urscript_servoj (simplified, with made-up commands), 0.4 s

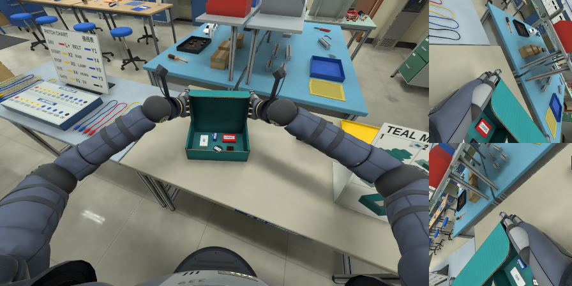R joints 58 38 -63 107 32 -53 149, 638 -46 212, 43 87 -25, 70 -50 -51, 30, tips 57 104 74, 27 143 97, 4 154 102, -17 146 97, -39 123 85. L joints 51 37 -53 108 32 -56 142, 638 61 214, 45 -86 -25, -70 -51 51, 30, tips 57 -104 74, 27 -143 97, 4 -153 102, -17 -146 97, -39 -124 85. Torso joints 678. Base. Head 2 50. Camera 125 4 584, 64 3 -77, 4 -100 0
right: servoj([1.0134, 0.6701, -1.0941, 1.8614, 0.5595, -0.9275, 2.5985])
right: rq_move(177)
right: set_thumb([0.057, 0.104, 0.074])
right: set_index([0.027, 0.143, 0.097])
right: set_middle([0.004, 0.154, 0.102])
right: set_ring([-0.017, 0.146, 0.097])
right: set_little([-0.039, 0.123, 0.085])
left: servoj([0.8874, 0.6444, -0.9209, 1.8769, 0.5574, -0.9821, 2.4771])
left: rq_move(176)
left: set_thumb([0.057, -0.104, 0.074])
left: set_index([0.027, -0.143, 0.097])
left: set_middle([0.004, -0.153, 0.102])
left: set_ring([-0.017, -0.146, 0.097])
left: set_little([-0.039, -0.124, 0.085])
set_torso([0.678])
set_base([0.000, 0.000, 0.0000])
set_head([0.0425, 0.8805])

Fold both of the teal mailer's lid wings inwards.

right: servoj([0.6591, 0.6615, -0.9570, 1.9736, 0.0112, -0.7376, 2.6876])
right: set_thumb([0.054, 0.104, 0.075])
right: set_index([0.026, 0.143, 0.097])
right: set_middle([0.004, 0.153, 0.102])
right: set_ring([-0.017, 0.145, 0.098])
right: set_little([-0.041, 0.120, 0.088])
left: servoj([0.5906, 0.6592, -0.8713, 1.9917, 0.0336, -0.7353, 2.6127])
left: rq_move(178)
left: set_thumb([0.055, -0.105, 0.074])
left: set_middle([0.004, -0.153, 0.103])
left: set_ring([-0.019, -0.145, 0.096])
left: set_little([-0.040, -0.122, 0.087])
